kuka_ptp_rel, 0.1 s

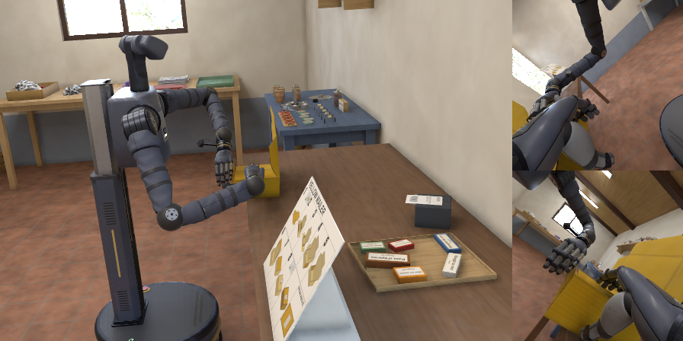R joints 14 29 -20 99 -71 69 106, 441 -65 836, 2 70 -71, 2 71 70, 82, tips 15 -2 125, 21 96 125, 4 93 125, -13 96 122, -28 96 107. L joints 84 52 -117 127 100 -19 -43, 326 49 813, 2 -26 -96, 11 96 -26, 72, tips 15 -3 124, 21 -90 125, 4 -91 125, -12 -92 122, -28 -94 108. Torso joints 630. Base. Camera 386 -2010 1517, 4 95 -31, 100 -6 -6

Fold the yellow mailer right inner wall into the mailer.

R: PTP_REL {A1 1.16, A2 1.16, A3 -1.38, A4 1.39, A5 -2.36, A6 -0.61, A7 2.79}
R: GRIP(65.3)
R: SET_thumb({thumb_x 0.0, thumb_y 4.5, thumb_z 0.0})
R: SET_index({index_x 0.0, index_y -5.1, index_z -0.1})
R: SET_ring({ring_x 0.0, ring_y -4.7, ring_z 0.0})
R: SET_little({little_x 0.1, little_y -4.5, little_z 0.7})
L: GRIP(72.4)
